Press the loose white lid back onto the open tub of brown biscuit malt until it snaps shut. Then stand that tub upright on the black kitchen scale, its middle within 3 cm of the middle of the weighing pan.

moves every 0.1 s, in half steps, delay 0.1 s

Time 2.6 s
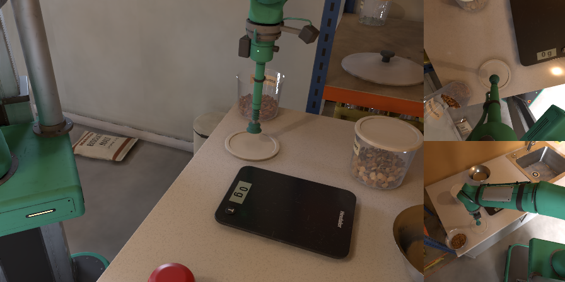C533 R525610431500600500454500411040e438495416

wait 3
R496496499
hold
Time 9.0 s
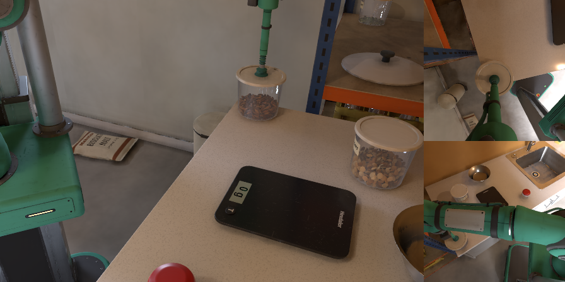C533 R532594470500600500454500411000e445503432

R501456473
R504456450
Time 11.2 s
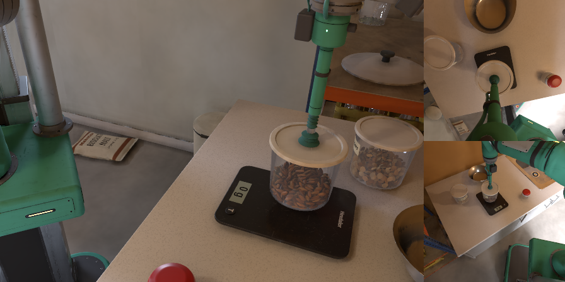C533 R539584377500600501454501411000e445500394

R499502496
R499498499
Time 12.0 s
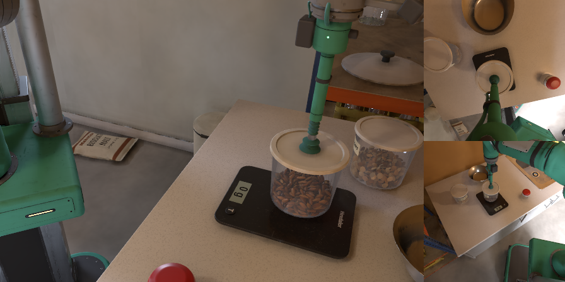C533 R539585376500600500454500411000e445500394

hold
hold
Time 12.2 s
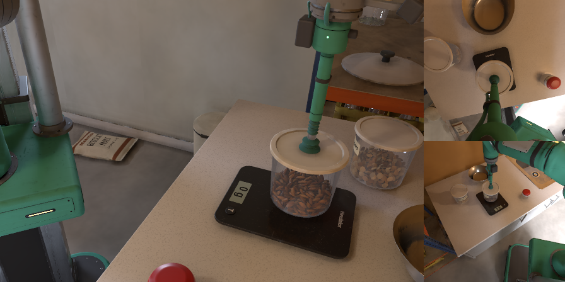C533 R539585377500600500454500411000e445500394

R499508499
R499518499
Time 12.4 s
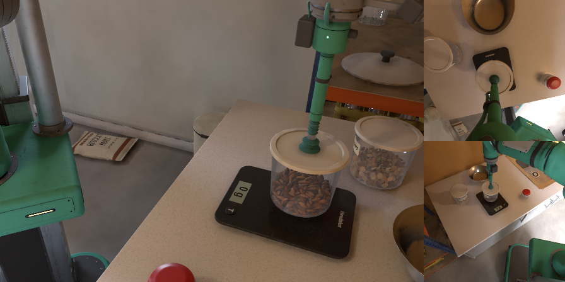C533 R539587377500600500454500411000e445500394

R499518499
R499514499
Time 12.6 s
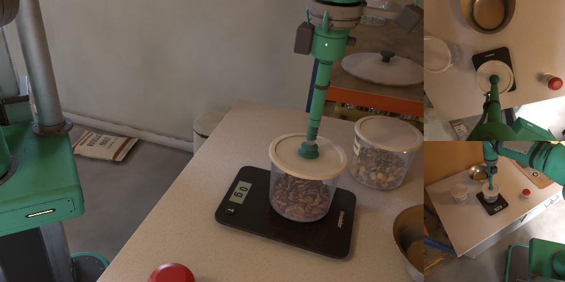C533 R539589377500600500454500411000e446500394

R500510500
R500508500
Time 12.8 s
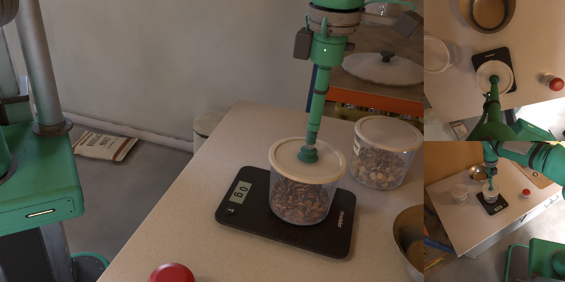C533 R539590377500600500454500411000e446501394

R499504499
hold
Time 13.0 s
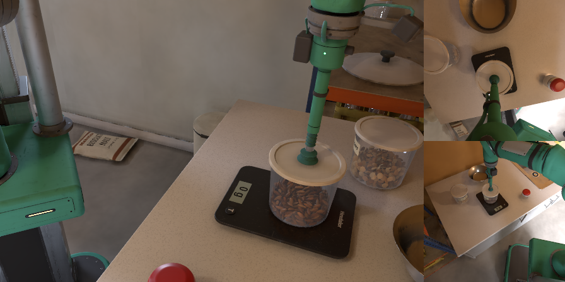C533 R540591377500600500454500411000e446501394

hold
R499500499500500500530
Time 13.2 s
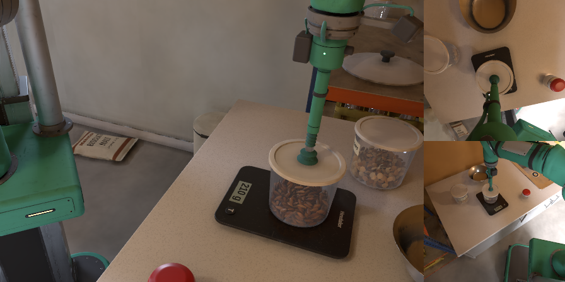C533 R539591377500600500454500411000e446501394

hold
hold
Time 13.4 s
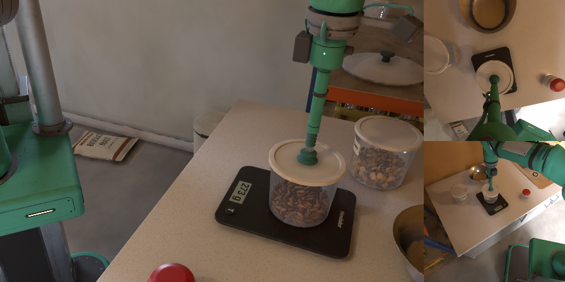C533 R539591377500600500454500411000e446500394

hold
hold
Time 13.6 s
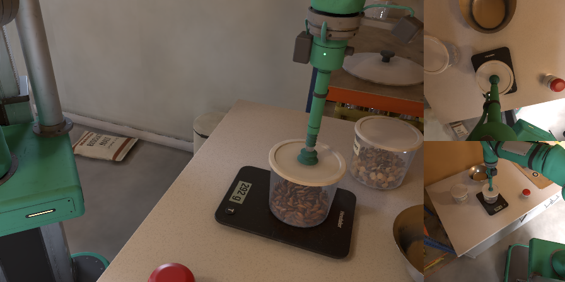C533 R540591377500600500454500411040e446500394

hold
R499494499
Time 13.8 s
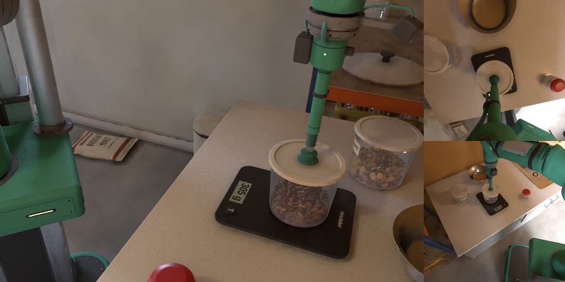C533 R540591377500600500454500411040e446500394

R497486500
R497472500
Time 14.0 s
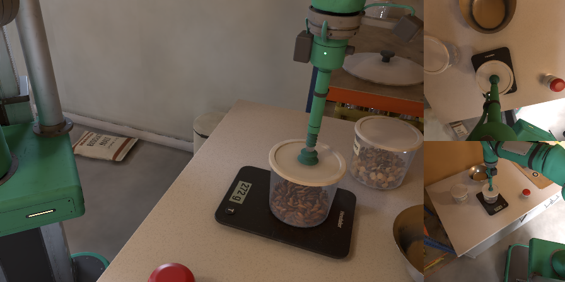C533 R540590376500600500454500411040e446500394

R497456500
R499440499
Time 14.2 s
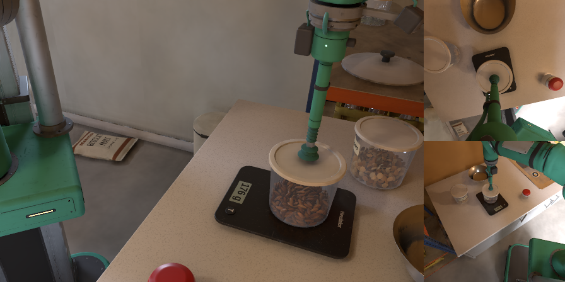C533 R539585377500600500454500411040e445500394

R499426499
R497422500
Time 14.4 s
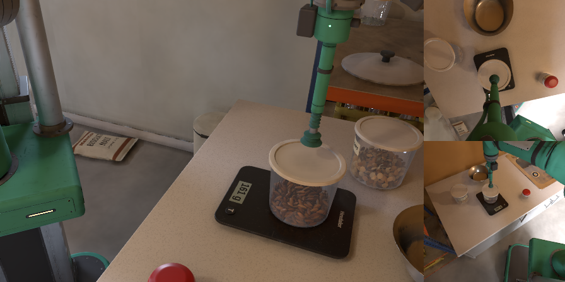C533 R540575376500600500454500411040e445499395

R497426500
R497440500
